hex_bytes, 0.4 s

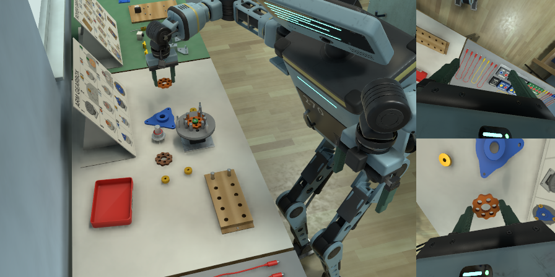R -203 974 1357, -1 100 1, -94 -1 -34, 58. L 280 673 560, 0 100 0, 49 0 -87, 110. Base. Camera 1894, -2 69 73, 100 4 0

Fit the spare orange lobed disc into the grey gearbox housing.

A837B274580281146B90B800800800800800800000800800800
